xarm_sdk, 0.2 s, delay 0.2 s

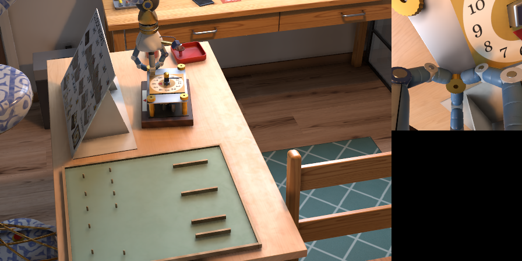R 603 157 83, 0 0 -100, -88 -48 0, 17, tips 0 -16 131, 12 8 131, -16 10 133. Base. Camera 419 -1661 1183, 14 79 -59, 98 -19 -2
arm.set_servo_cartesian([603.3, 156.6, 83.2, 179.9, 0.3, -61.2])
arm.set_gripper_position(100)
arm.move_thumb(0.0, -15.6, 130.8)
arm.move_index(12.4, 7.8, 131.3)
arm.move_middle(-16.1, 9.9, 132.7)
base.move(0.0, 0.0, 0.0)

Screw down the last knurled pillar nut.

arm.set_servo_cartesian([628.1, 158.5, 83.8, 180.1, 0.2, -61.2])
arm.set_gripper_position(14)
arm.move_thumb(0.0, -5.4, 124.1)
arm.move_index(-3.4, -0.2, 119.2)
arm.move_middle(5.1, -3.7, 115.6)
base.move(-0.2, -0.1, 0.0)
